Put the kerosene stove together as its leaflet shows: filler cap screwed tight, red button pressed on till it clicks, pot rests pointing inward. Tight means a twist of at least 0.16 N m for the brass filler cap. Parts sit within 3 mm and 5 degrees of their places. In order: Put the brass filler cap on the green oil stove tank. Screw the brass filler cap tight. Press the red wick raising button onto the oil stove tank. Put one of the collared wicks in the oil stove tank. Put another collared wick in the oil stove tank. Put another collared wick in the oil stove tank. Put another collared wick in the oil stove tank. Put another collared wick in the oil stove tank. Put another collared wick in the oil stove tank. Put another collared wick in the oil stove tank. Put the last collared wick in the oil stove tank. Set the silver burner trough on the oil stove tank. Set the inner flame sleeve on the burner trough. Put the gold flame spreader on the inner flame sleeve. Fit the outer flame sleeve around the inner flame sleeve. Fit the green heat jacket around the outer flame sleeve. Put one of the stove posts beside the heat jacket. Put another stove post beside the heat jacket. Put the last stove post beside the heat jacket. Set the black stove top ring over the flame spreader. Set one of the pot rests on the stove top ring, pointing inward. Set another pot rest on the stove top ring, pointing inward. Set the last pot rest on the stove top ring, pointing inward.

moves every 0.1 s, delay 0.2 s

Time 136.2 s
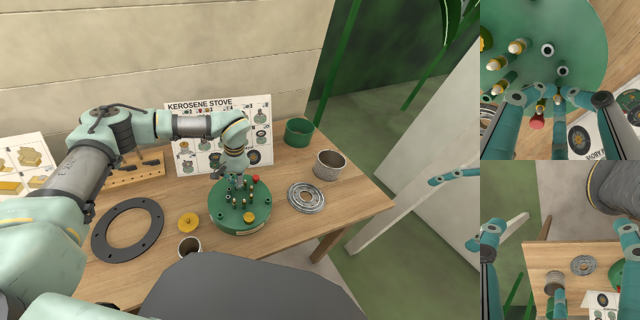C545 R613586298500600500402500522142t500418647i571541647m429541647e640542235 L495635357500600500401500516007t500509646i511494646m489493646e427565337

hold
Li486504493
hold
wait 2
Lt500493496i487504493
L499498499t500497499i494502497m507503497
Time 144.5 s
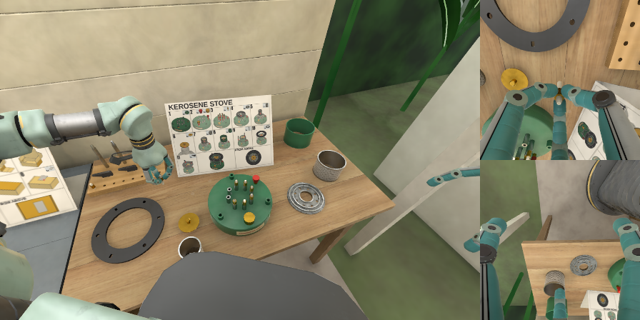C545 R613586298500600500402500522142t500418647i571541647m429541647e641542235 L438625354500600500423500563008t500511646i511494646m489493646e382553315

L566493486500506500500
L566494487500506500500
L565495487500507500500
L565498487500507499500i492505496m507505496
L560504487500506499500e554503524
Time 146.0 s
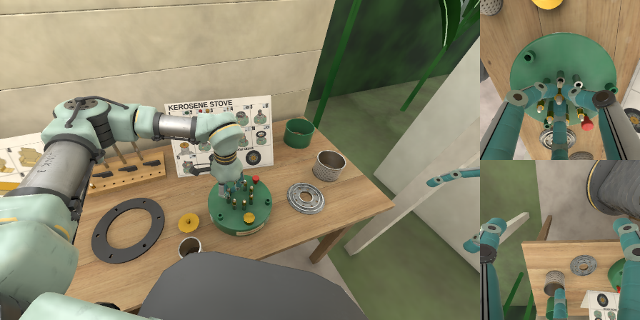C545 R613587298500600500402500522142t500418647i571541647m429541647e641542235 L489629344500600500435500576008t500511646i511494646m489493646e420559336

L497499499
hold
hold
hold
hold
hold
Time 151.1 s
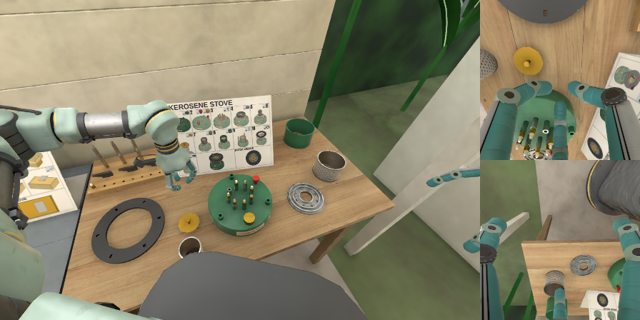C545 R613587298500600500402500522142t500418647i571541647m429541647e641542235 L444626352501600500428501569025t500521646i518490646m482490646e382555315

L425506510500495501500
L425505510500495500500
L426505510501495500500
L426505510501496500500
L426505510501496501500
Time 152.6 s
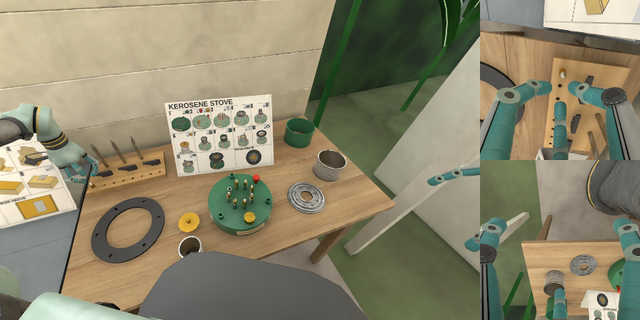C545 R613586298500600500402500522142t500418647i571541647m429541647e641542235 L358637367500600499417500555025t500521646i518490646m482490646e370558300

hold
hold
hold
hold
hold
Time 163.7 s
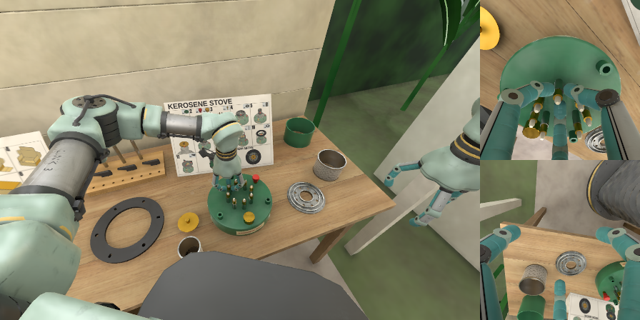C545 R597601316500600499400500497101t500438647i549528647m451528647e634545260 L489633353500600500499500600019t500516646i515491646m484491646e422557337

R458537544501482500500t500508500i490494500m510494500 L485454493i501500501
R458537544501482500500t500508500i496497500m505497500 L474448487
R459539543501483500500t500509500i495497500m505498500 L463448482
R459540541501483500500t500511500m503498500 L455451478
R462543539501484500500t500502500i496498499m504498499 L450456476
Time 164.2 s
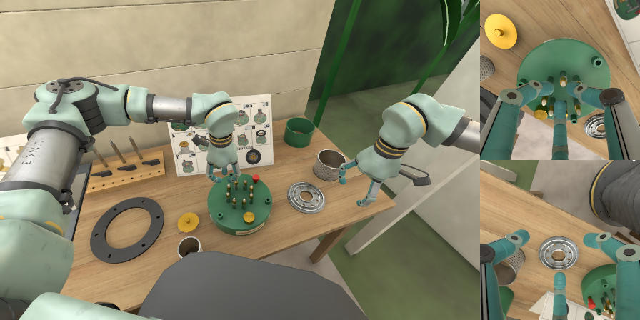C545 R580617336500600499404500470073t500450647i537521647m463521647e621553283 L483616350500600500499500600021t500519646i516491647m483491647e413545333

R465545537501485500500t500510498i484491496m516491496 L448459475
R471546531501488500500t500502500i498499500m502499500 L446462474
R478544523501490500500t500513498i489494497m511493497 L447465473
R487535514t500501501i507504502m493504502 L451474475
R494525506501497500500 L458483478
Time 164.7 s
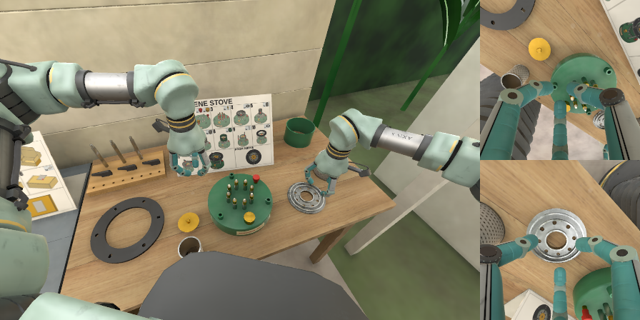C545 R565637353500600499413500450052t500461646i527515645m473516645e605564298 L462598341500600501499499600021t500519646i516491647m483491647e392536320

R499513502 L471495484
L483503490
hold
L498503498
hold
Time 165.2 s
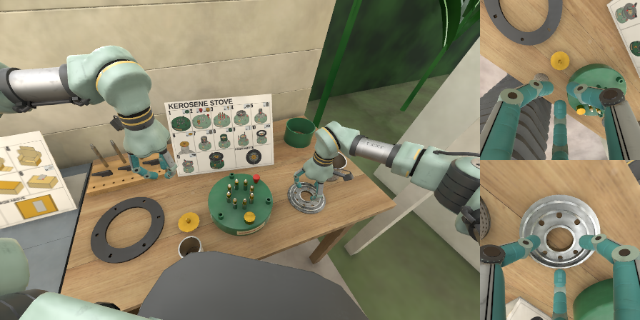C545 R563645356500600500415500447059t500462647i533519647m467519647e602569299 L448594334500600500499500600021t500519646i516491647m483491647e381536311

hold
hold
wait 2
R501499498 L502499499
L503498499
hold
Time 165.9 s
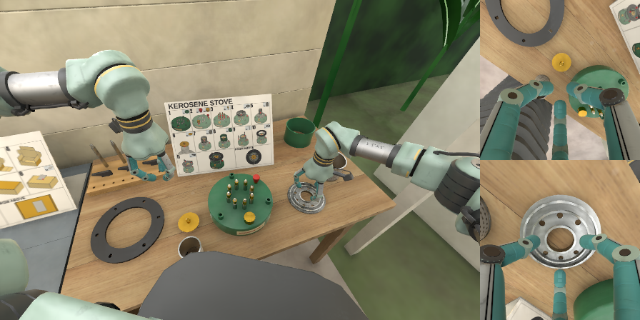C545 R563645356500600500415500447060t500462647i533519647m467519647e602569299 L447595334500600500499500600021t500519646i516491647m483491647e381536311

hold
hold
R501503499
R501508499
R500516499
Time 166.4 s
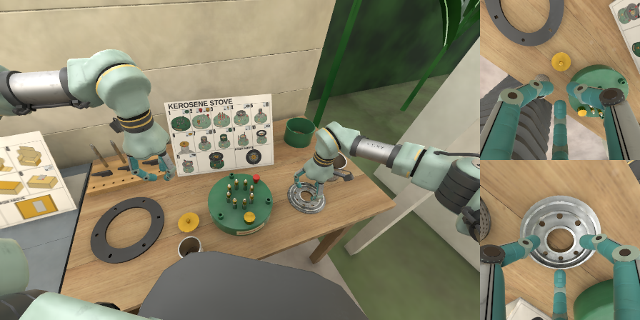C545 R563646356500600500415500447060t500462647i533519647m467519647e602569299 L448595334500600500499500600021t500519646i516491647m483491647e381536311

R500520499
R500519499
R501514499
hold
hold
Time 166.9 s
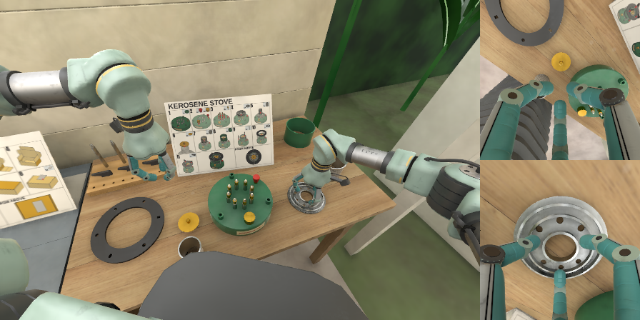C545 R563653356500600500415500447060t500462647i533519647m467519647e600573299 L448595334500600500499500600021t500519646i516491647m483491647e381536311

hold
R500499498t500505500i496498500m504498500
Ri495497500m505497500
Rt500505500
Rt500505500i495497500m505497500
Rt500505500i495497500m505497500
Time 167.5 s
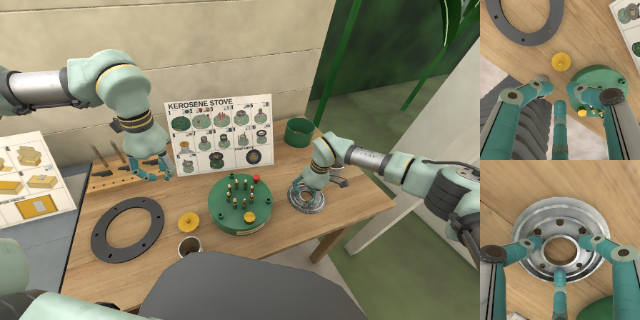C545 R563654356500600500415500447052t500466647i529517647m470517647e600574299 L448595334500600500499500600021t500519646i516491647m483491647e381536311

Rt500505500i495497500m501500500
Rt500503499i496498498m504498498
Rt500505498i492496497m508495497 L501499499
Rt500507498i490495497m511494497
Rt500507498i490495497m510494497
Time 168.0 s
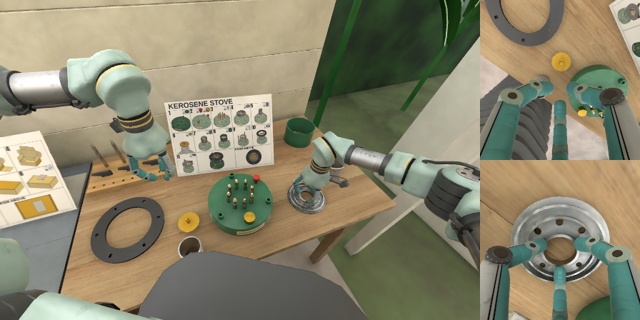C545 R563654356500600500415500447041t500472646i525514646m474515646e600574299 L448595334500600500499500600021t500519646i516491647m483491647e381536311

Ri489494496m511494496
Rt500507497i488494495m512494495
Rt500508497i487493495m514493495
Rt500509496i486493494m515492494
Ri485492494m516492494
R501495499t500511496i483491493m517491493
R501487499i482491492m518490492
R496472499t500513495i481490492m519490492
R489455497i480490491m520489491
R477445495
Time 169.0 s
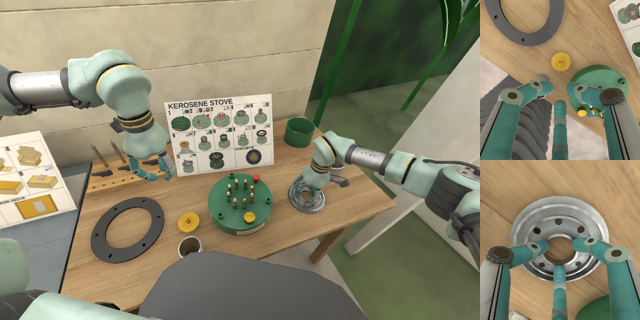C545 R563652355500600500415500447038t500474646i525513647m475514646e601572299 L448595334500600500499500600021t500519646i516491647m483491647e381536311

R465444493
R454450491
R446457490
R442463490
R439468490
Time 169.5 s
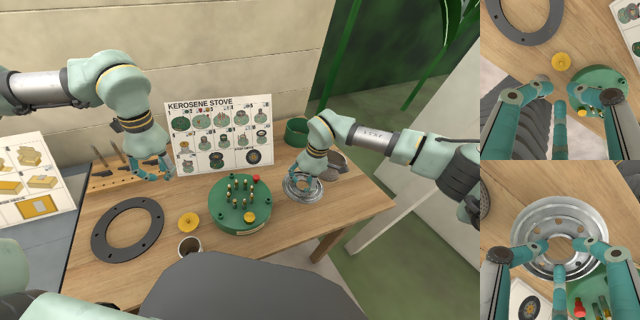C545 R550631354500600500415501447038t500474646i525513647m475514646e597560304 L448595334500600500499500600021t500519646i516491647m483491647e381536311

R437473489
R436476488
R435480488500500501500
R434485488
R439496488
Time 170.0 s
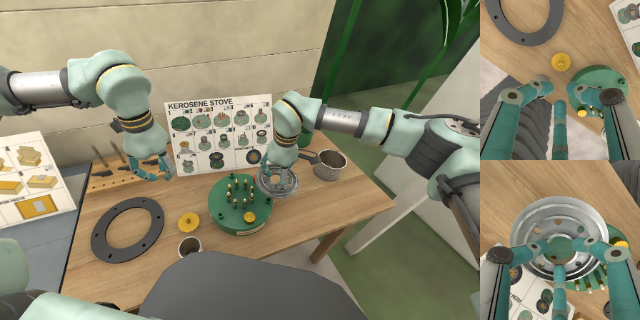C545 R523619350501600500415501447038t500474646i525513647m475514646e580554312 L448595334500600500499500600021t500519646i516491647m483491647e381536311

R448510489
R463520492
R480523495
R492518498
hold
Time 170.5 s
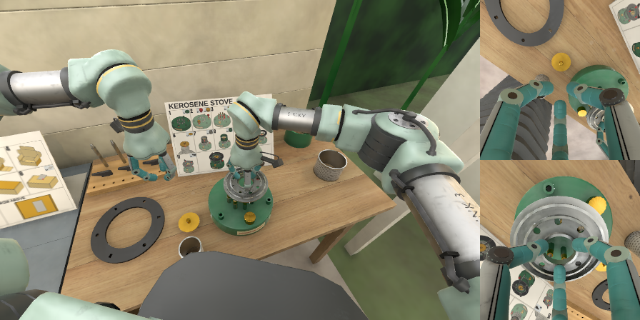C545 R501621347500600500415500447038t500474646i525513647m475514646e564557315 L448595334500600500499500600021t500519646i516491647m483491647e382536311

hold
R501499498
hold
hold
hold
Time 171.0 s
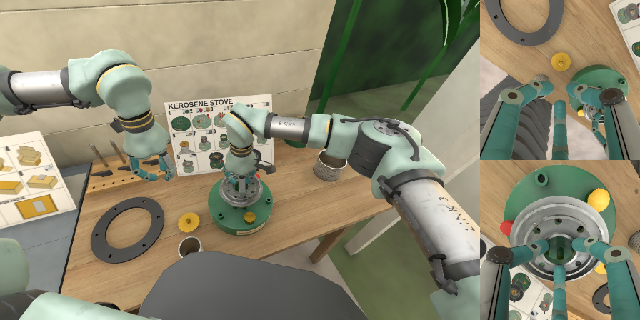C545 R499625347500600500415500447038t500474646i525513647m475514646e563559315 L448595334500600500499500600021t500519646i516491647m483491647e382536311

hold
R500499499
R500501499500501500500
R500502498
R501503498
R501503499
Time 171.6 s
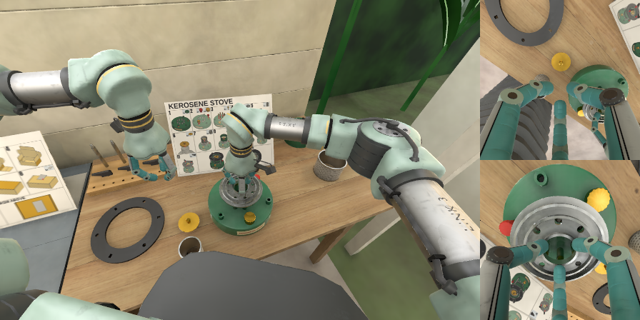C545 R499626347500600500415500448038t500474646i525513647m475514646e562560315 L448595334500600500499500600021t500519646i516491647m483491647e382536311

R501503499
R501503499
R500503498
R500503498
hold
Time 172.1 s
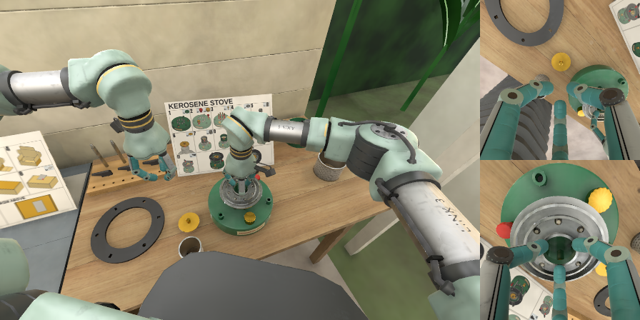C545 R499628347500600500415500448038t500474646i525513647m475514646e562561315 L448595334500600500499500600021t500519646i516491647m483491647e382536311

R501500499
hold
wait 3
R502499498
hold
hold
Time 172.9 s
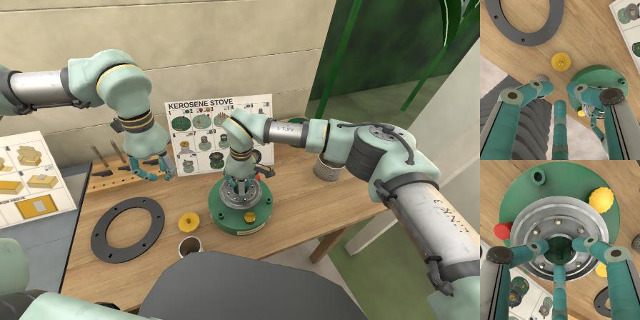C545 R499629347500600500415500448038t500474646i525513647m475514646e562562315 L448595334500600500499500600021t500519646i516491647m483491647e382536311

hold
Rt500512495i482491492m518490492
R501499499t500504498i491496496m510495496
R501498499t500496500i501502499m500501499
Rt500492501i505504500m496503500
R501497499t500492501i505505500m495504500
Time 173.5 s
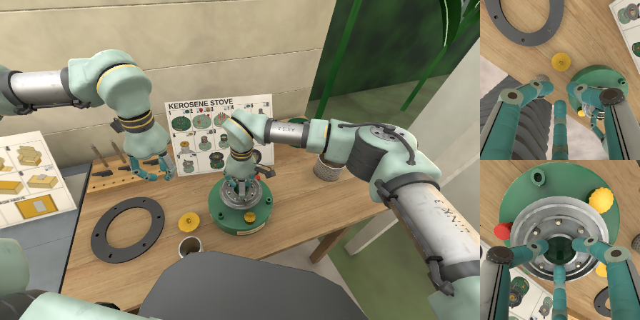C545 R499629347500600500415500448039t500474646i525513646m475514646e563562315 L448595334500600500499500600021t500519646i516491647m483491647e382536311

R501496499
R501490498t500499500i502501500m498501500
R503483497
R515473494
R529467490
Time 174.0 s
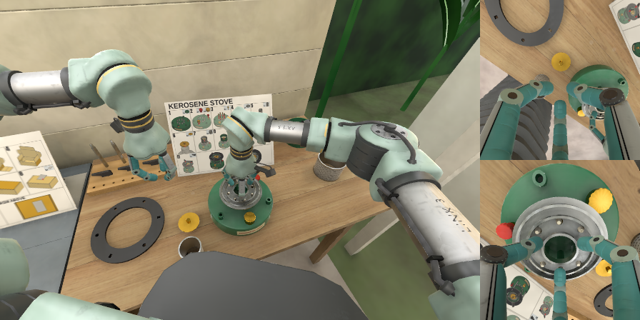C545 R500627346500600500415500448052t500466647i529517646m470517646e563560315 L448595334500600500499500600021t500519646i516491647m483491647e382536311

R545466485
R556469481
R563473479
R564475479
R564476478
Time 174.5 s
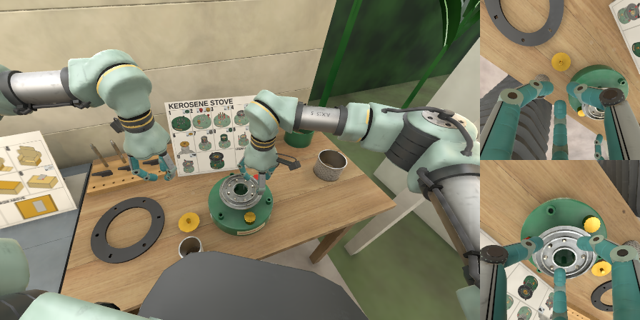C545 R518614341500600500415500448051t500466647i529517646m470517646e582551311 L448595334500600500499500600021t500519646i516491647m483491647e382536311

R564477478
R565477478
R565477478
R565477478
R564478479
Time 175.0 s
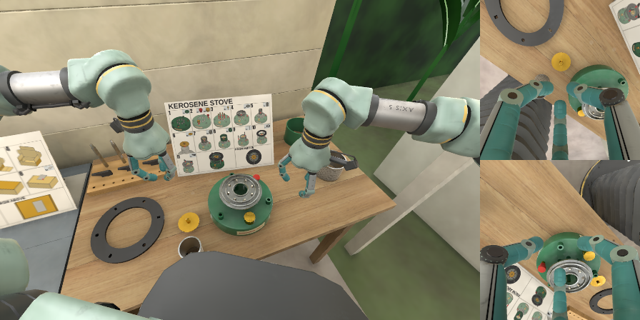C545 R545604332500600500415500448051t500466647i529517646m470517646e607544297 L448595334500600500499500600021t500519646i516491647m483491647e381536311

R560479480
R553481482
R540486486
R527490490
R514494495
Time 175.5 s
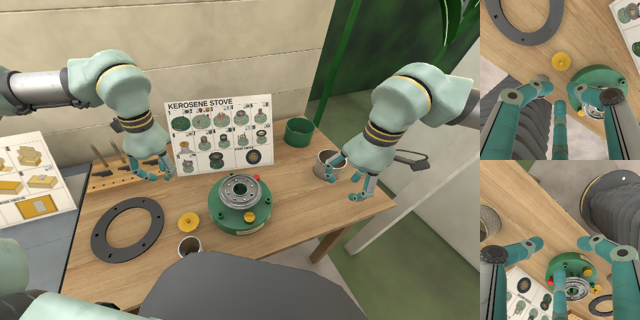C545 R569596324499600500415500448051t500466647i529517646m470517646e623539279 L448595334500600500499500600021t500519646i516491647m483491647e381536312

hold
hold
hold
hold
hold
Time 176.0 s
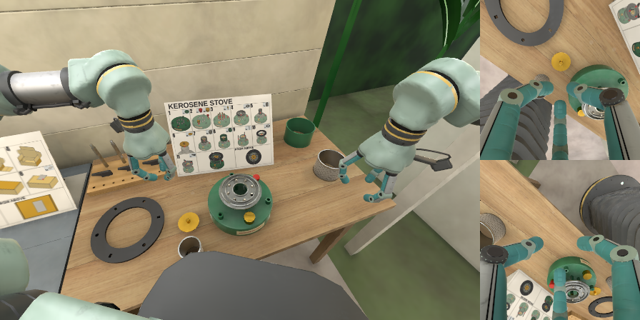C545 R572595323500600500415500448051t500466647i529517646m470517646e625538276 L448595334500600500499500600021t500519646i516491647m483491647e381536312

hold
hold
R499499499
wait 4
B500496505
B501489514
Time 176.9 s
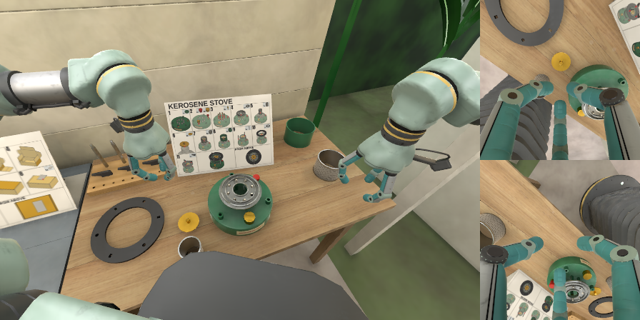C545 R572595323500600500415500448051t500466647i529517646m470517646e625538276 L448595334500600500499500600021t500519646i516491647m483491647e381536312

B502480524
B502473534
B503465543
B504458551
B505452558
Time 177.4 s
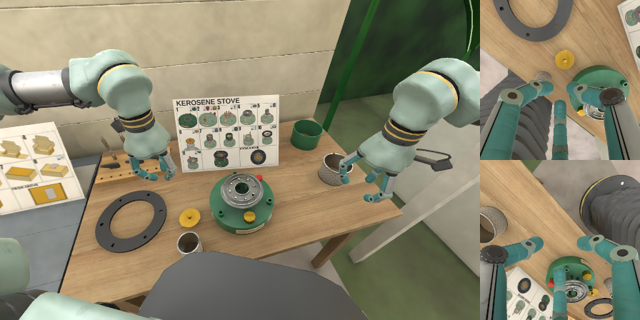C545 R573595323500600500415500448051t500466647i529517646m470517646e626539276 L448595334500600500499500600021t500519646i516491647m483491647e382536312

B506448565
B507444571
B507440576
B508437578
B508435580
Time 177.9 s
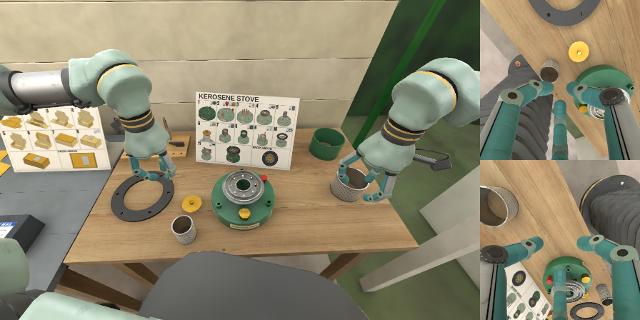C545 R572595323500600500415500448051t500466647i529517646m470517646e626538276 L448595334500600500499500600021t500519646i516491647m483491647e382536312

B508435581
B508436580
B508437578
B507440575
B507444571
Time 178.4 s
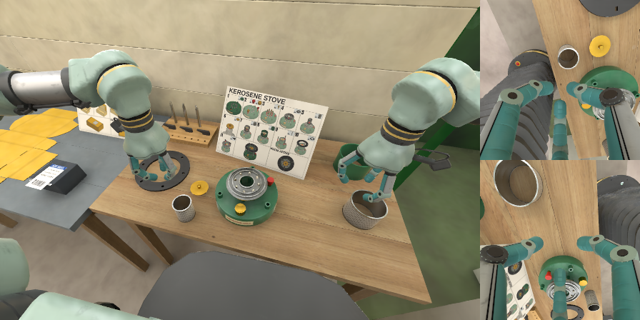C545 R572595323500600500415500448051t500466647i529517646m470517646e625538277 L448595335500600500499500600021t500519646i516491647m483491647e381536312

B506448565
B505453558
B504459550
B503466542
B502473533
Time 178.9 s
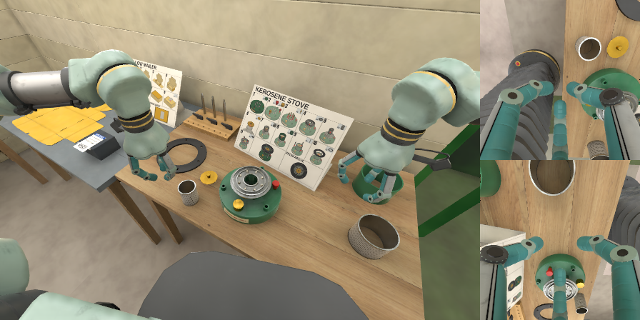C545 R572595323500600500415500448051t500466647i529517646m470517646e624538277 L447595334499600500499500600021t500519646i516491647m483491647e380536312

B502481523
B501490513
hold
hold
hold
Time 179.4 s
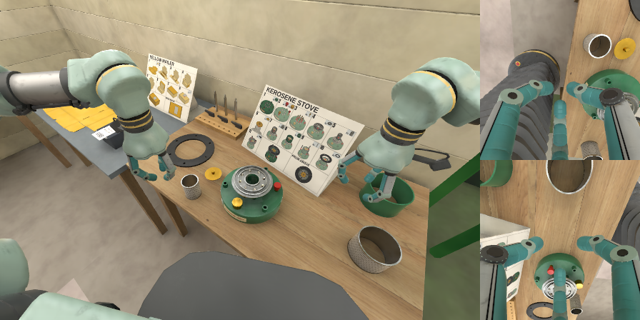C545 R572595323500600500415500448051t500466647i529517646m470517646e624538276 L447595334499600500499500600021t500519646i516491647m483491647e380536311

hold
hold
hold
hold
hold
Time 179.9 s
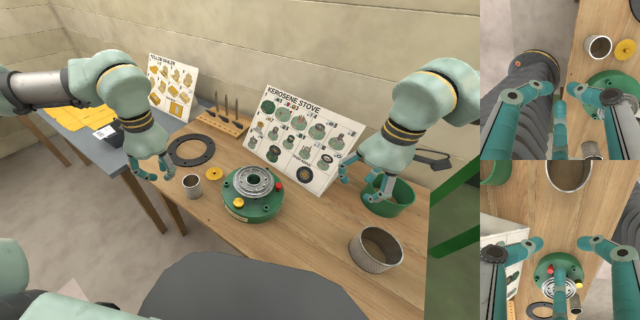C545 R572595323500600500415500448051t500466647i529517646m470517646e625538276 L448595334500600500499500600021t500519646i516491647m483491647e381536312

hold
L501503505t500507501i506496500m494496500
L504508513t500515501i513492500m487492500
L508517526t500523500i520489500m481489500
L512527537t500523500i521488500m480488500
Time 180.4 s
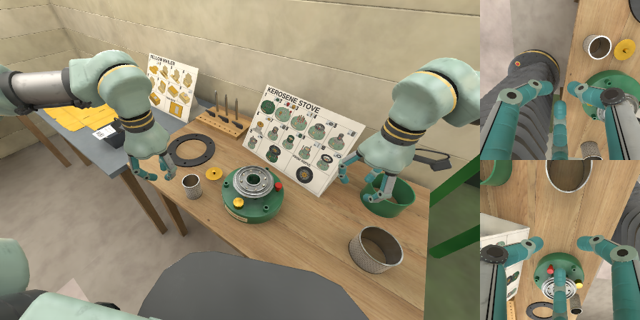C545 R572595323500600500415500448051t500466647i529517646m470517646e625538276 L448596336500600500499500600033t500525647i521488647m479488647e382537313

L513536545
L514542547
L512548544
L511552538m498499500
L508553529501501499500
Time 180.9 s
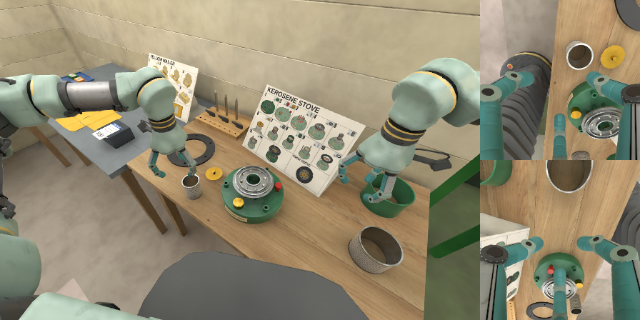C545 R572595323500600500415500448051t500466647i529517646m470517646e625538276 L454611354500600499499501600079t500548647i541476647m459476647e392544322

L506549519
L503539510
L501526504
L500513501
L500505499
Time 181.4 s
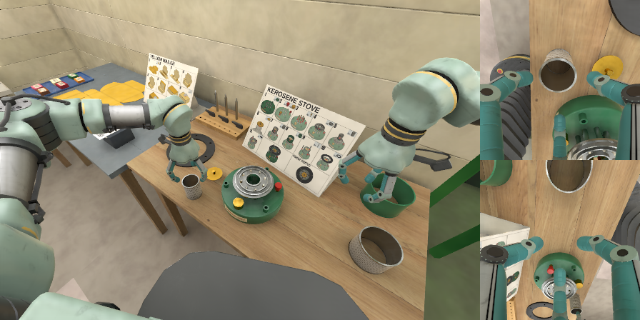C545 R572595322500600500415500448051t500466647i529517646m470517646e625538276 L456631362500600499500501600080t500548647i542476647m459476647e398555326

hold
hold
hold
L496502499
L493507498
L492516498
